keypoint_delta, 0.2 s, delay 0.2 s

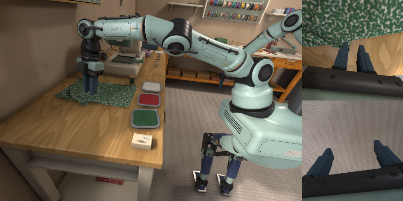R 612 433 918, 0 100 0, -100 0 9, 94. L -226 296 497, -10 98 -16, 89 1 -46, 24. Camera 1118, 5 55 84, 100 -9 0

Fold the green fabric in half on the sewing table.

R500500500 L496541520494495486497497491
